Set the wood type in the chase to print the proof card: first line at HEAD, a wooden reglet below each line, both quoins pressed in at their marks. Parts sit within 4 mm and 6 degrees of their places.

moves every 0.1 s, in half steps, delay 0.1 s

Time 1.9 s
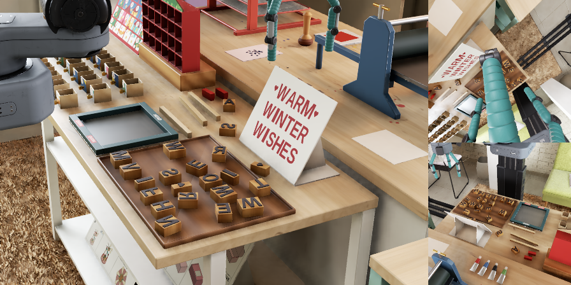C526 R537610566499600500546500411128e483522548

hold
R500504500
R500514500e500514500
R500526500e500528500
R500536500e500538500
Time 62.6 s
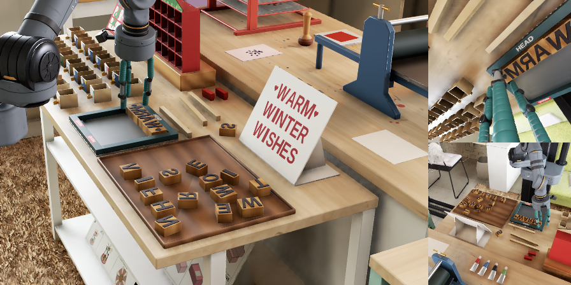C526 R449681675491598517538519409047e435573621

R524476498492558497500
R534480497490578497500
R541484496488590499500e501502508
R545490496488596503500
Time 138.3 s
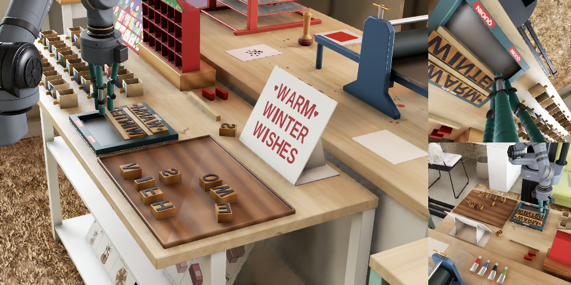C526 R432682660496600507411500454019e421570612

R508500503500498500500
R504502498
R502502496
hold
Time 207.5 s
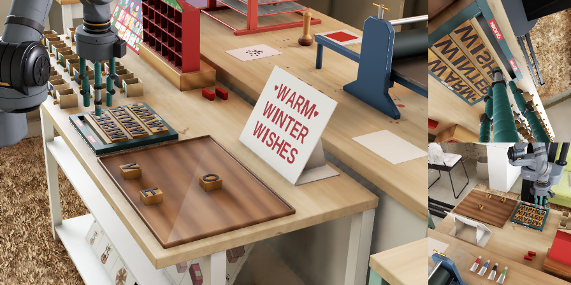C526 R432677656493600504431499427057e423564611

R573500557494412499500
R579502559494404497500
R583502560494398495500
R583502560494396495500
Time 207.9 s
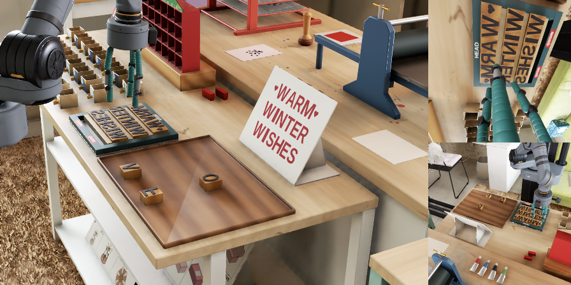C526 R449677669493600494496494400063e434571628

R585502560497394494500
R585502558497396492500
R585500556499396492500
R585500556499396490500e521534538
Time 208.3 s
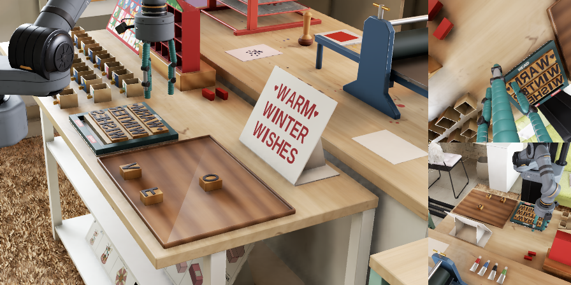C526 R470677684504599490575491435062e441578642

R588500554501396490500
R590500552503396490500
R590500550503398490500
R582500546505406490500
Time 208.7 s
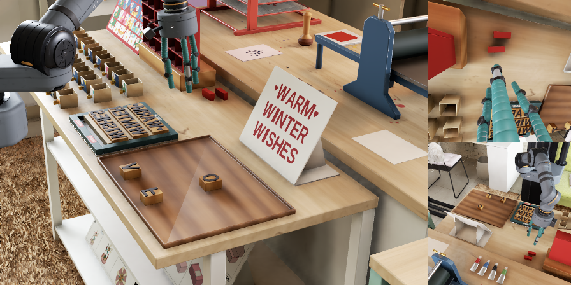C526 R487677693513599497599487497063e448585648

R575500539505418492500
R561500532505434494500
R548500526504450496500
R533506517504466496500
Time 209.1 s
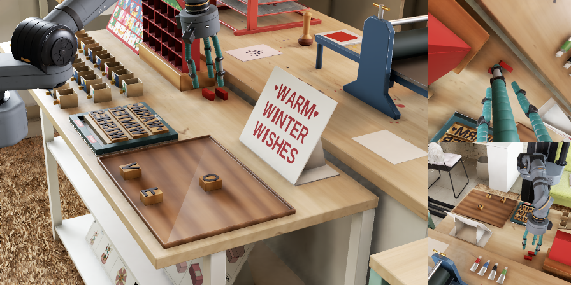C526 R500677701514599507587484546063e454591650

R519514510502480496500
R510514505
R502510502
hold
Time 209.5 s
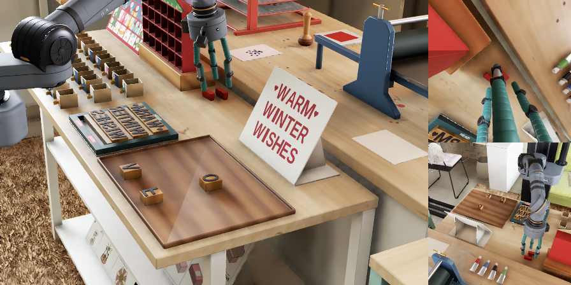C526 R502680702515598509583483554063e456593651

R500502500500500500500
hold
hold
hold
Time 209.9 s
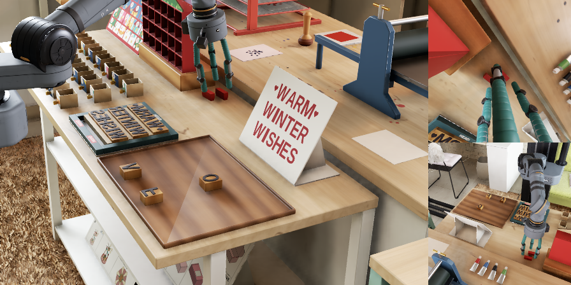C526 R503680702515599509583483554063e456593651

R498502496
R497506494500498500500
R498510496
R500514500
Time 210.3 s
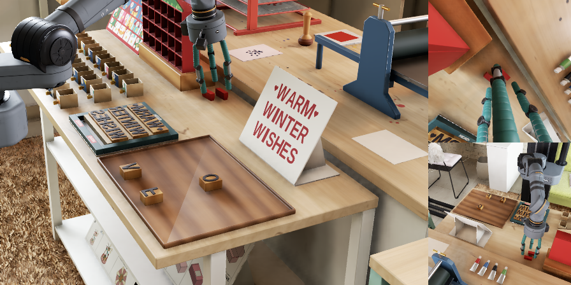C526 R502682701515598509582483554063e456593650

R500518500
R500518500
R500514500
R500508500500500500487
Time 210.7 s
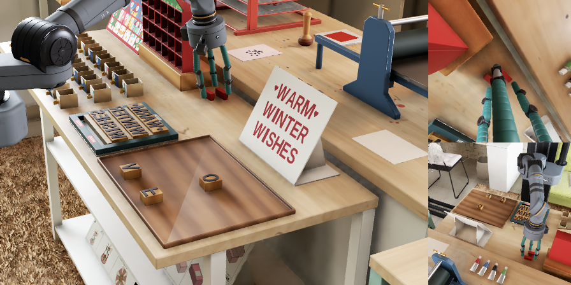C526 R502685701514599509582483554063e456595650

hold
hold
hold
R500498500500500500490
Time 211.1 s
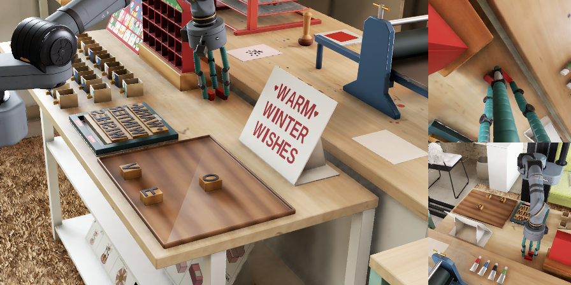C526 R502686701514599509582483554052e456595650

R500490500
R500480500
R496468498
R491458491
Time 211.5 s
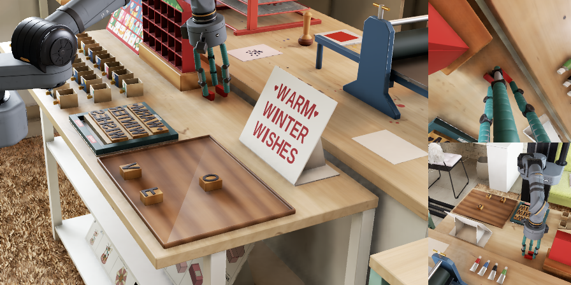C526 R502681701515598509582483554051e456593650

R476456476
R461460460500502500500e476452454
R443474443
R428490425500504502500
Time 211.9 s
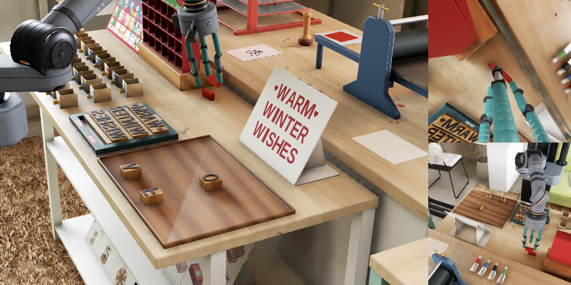C526 R494673693516598510582481554051e450582640

R416498412
R406500405498504504500
R402500401498504504500
R403500399498504504500
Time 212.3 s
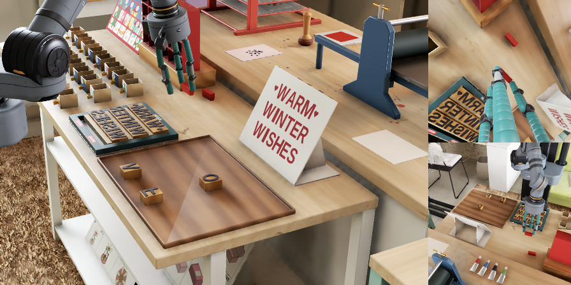C526 R474673673516598510584481551051e438569622

R403500399498504504500
R403502399498504504500
R402502401498504502500
R402502401498504502500
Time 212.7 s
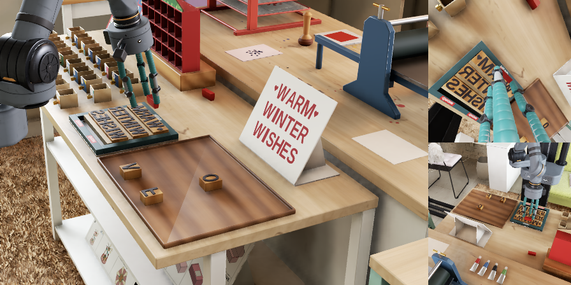C526 R453673651517598510585481549051e424559605

R406502405496504504500
R414502412496504504500e446480435
R426502425
R441502440498502504500
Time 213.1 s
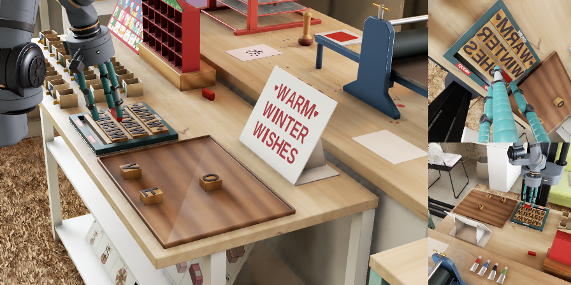C526 R435673631517598508586481547051e412554590

R461510460
R478518478
R489516491
R496512498500502500500
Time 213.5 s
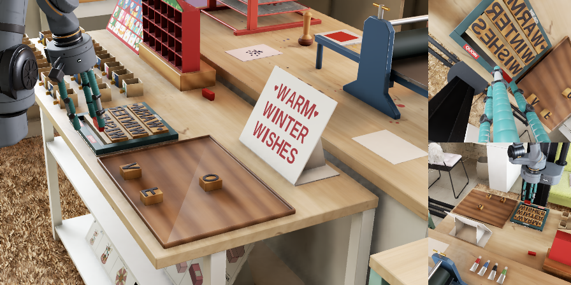C526 R429675625516599507587483546051e409554588

hold
R502504500
hold
R500500500
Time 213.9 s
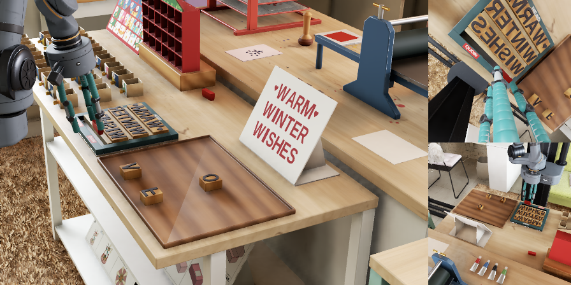C526 R429677625516598507587483545051e409554589

hold
hold
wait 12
R500502498500498502500
R498504496498498504500
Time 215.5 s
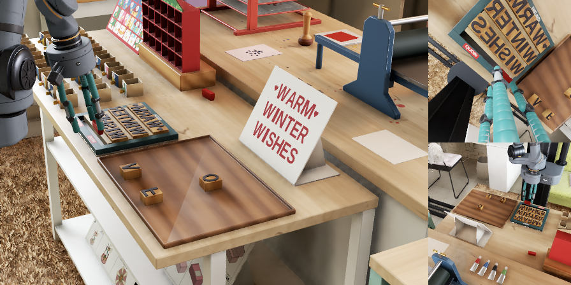C526 R429677625515599507587483546051e409554589

R498508498
R500510500
R500512500
R500512498
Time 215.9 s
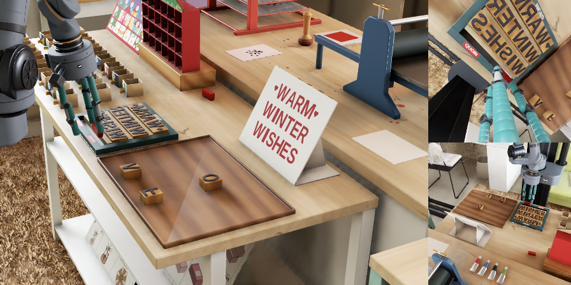C526 R428679625514599506587485546051e410555591

R500510500
R500510500
R500512500
R500510500
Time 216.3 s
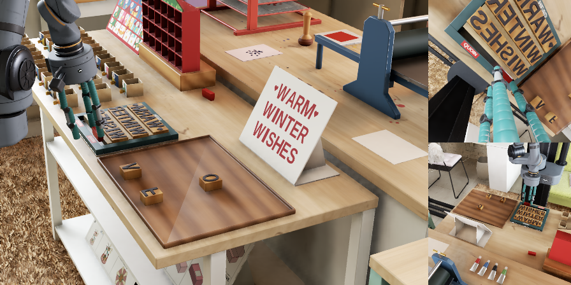C526 R428681624514599506587485546051e410556593

R500510500
R500510500
R500510500
R500508500
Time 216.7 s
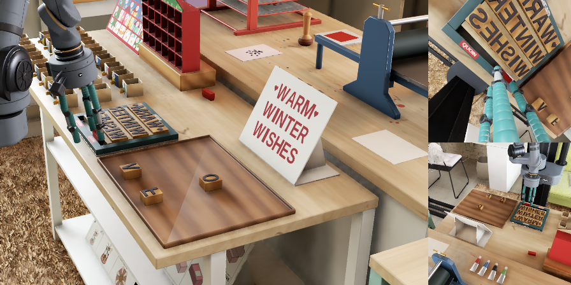C526 R428683625514599506587484547051e410558594

R500508500
R500508498
R500510498
hold
